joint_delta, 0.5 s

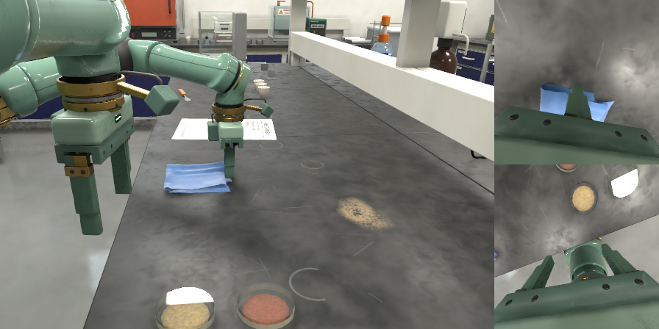R joints 147 27 -96 116 -91 104 -117, 442 -74 135, 0 0 -100, -17 -99 0, 90. L joints -52 132 73 91 132 -102 -106, 615 287 13, 0 0 -100, 3 -100 0, 0. Torso joints 103. Camera 558 -521 363, 11 92 -38, 99 -11 1

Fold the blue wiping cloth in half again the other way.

R501499500498500501499500 L531459453512500519632500
